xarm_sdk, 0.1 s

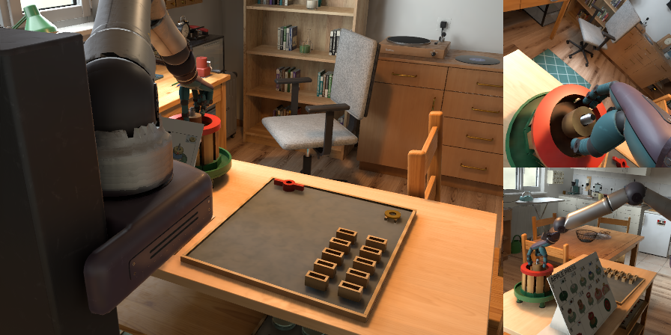R 735 311 191, -1 0 -100, 100 7 -1, 63, tips 15 8 124, 24 85 126, 6 85 126, -10 42 62, -22 39 56. Base. Camera -424 -427 651, 82 39 -41, 43 -90 1
arm.set_servo_cartesian([735.0, 310.9, 191.0, -179.5, 0.1, 94.2])
arm.set_gripper_position(556)
arm.move_thumb(15.1, 7.5, 124.3)
arm.move_index(24.1, 85.3, 125.8)
arm.move_middle(6.4, 85.4, 125.7)
arm.move_ring(-10.3, 41.9, 61.6)
arm.move_little(-21.7, 39.2, 56.4)
base.move(0.0, 0.0, 0.0)

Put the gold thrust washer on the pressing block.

arm.set_servo_cartesian([734.9, 309.1, 195.8, -179.5, 0.1, 94.2])
arm.set_gripper_position(553)
arm.move_thumb(15.1, 8.2, 124.3)
arm.move_index(24.0, 85.5, 125.7)
arm.move_middle(6.3, 86.2, 125.7)
arm.move_ring(-10.3, 41.9, 63.6)
arm.move_little(-20.9, 39.0, 58.0)
